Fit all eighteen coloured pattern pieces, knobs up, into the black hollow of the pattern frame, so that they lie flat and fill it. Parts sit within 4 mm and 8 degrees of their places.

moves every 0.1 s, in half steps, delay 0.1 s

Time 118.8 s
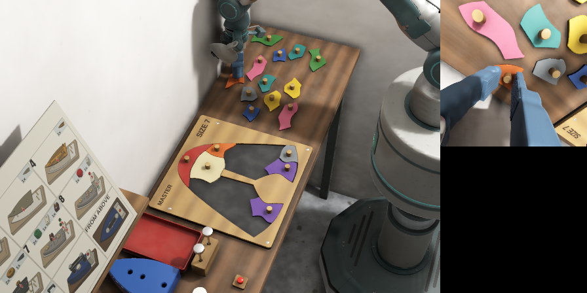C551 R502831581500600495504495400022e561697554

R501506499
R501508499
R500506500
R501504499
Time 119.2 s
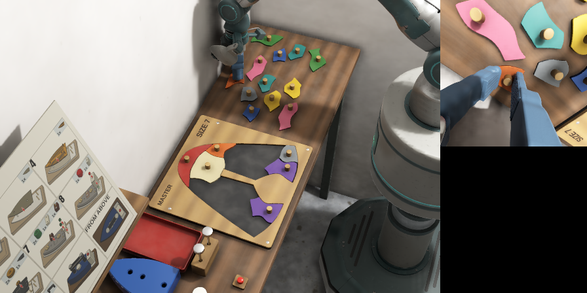C551 R502833581500600495504495400022e560699555

R503502500
R503502500
R501500499
hold
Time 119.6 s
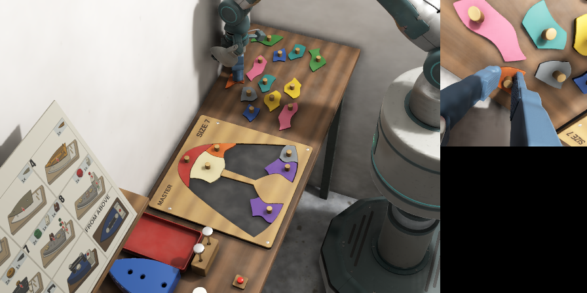C551 R502834581500600495504495400022e560699555

R501498499
hold
hold
R501498499
R501500499500500500488
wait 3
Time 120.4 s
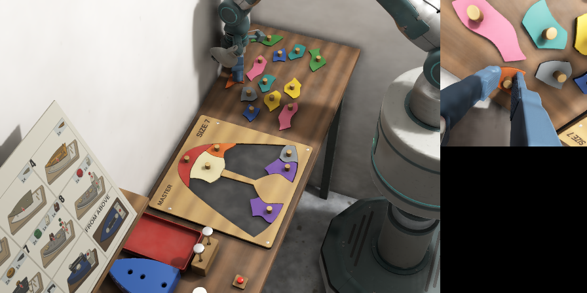C551 R502835581500600495504495400022e559700555

R501500499500500500495
hold
hold
hold
R501496499
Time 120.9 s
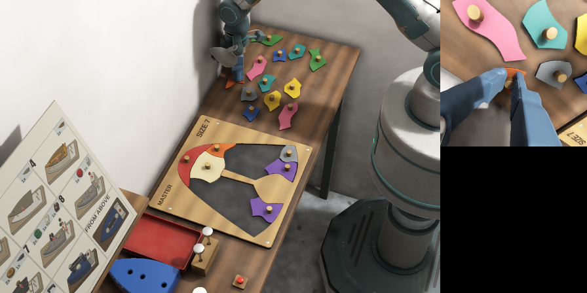C551 R502835581500600495504495400013e559700555

R501490499
R501480499
R501472499
R501468499
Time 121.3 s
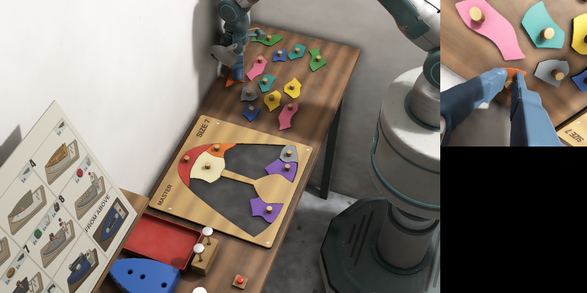C551 R502832581500600495504495400013e560699555

R501468496
R497472486500498500500
R491480477500492500500
R486492460499486499500
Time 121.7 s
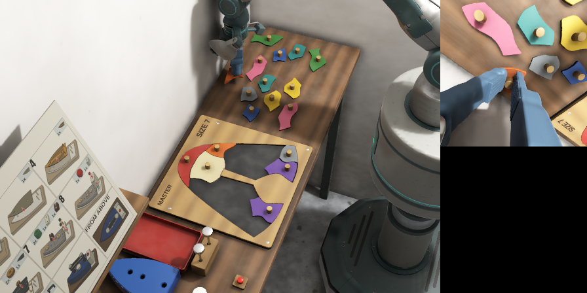C551 R501826579500600495505495400013e563695553

R478498442499482499500
R473498425500478500500
R467498414500474500500
R468496410500472500500
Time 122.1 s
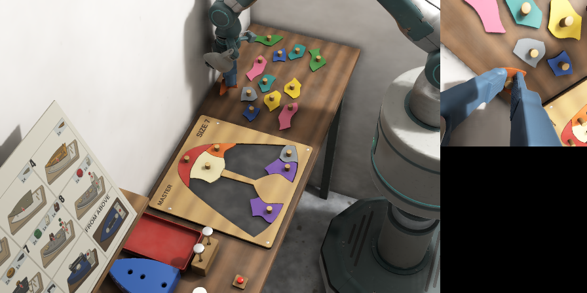C551 R496826565502600495520495402013e560695547

R473496411499472501500
R477496415499474501500
R478498417499474501500
R477498412497472500500
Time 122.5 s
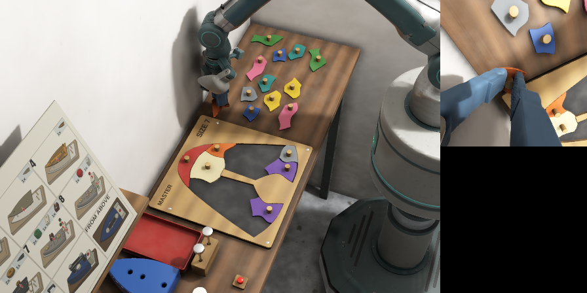C551 R489826546502600496540495409013e556695536

R475494408497472500500
R478494405500472500500
R482496404500472500500
R487496405497472500500
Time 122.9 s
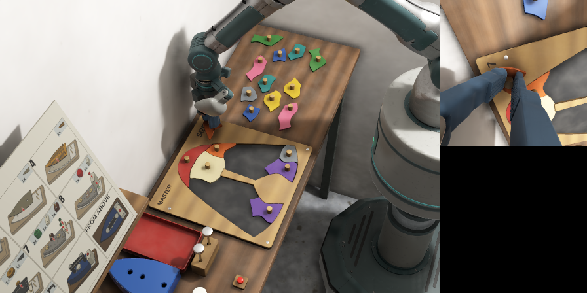C551 R484825526504600496559495419013e553697525

R488496407497474500500
R488498407499474501500
R488500404499472501500
R489496405499472501500
